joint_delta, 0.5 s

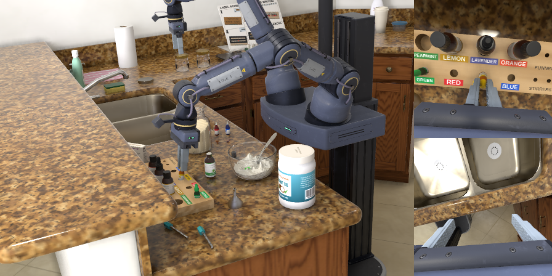R joints -7 21 -66 75 8 79 -46, 357 -549 239, 0 0 -100, -17 -99 0, 110. L joints 8 57 9 52 -30 65 6, 674 266 69, 15 0 -99, -2 -100 0, 12. Torso joints 584. Base. Camera 1157 1656 732, -35 -86 -37, -91 40 -7

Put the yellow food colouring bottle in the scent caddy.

L485595499318516655454488 B500500500
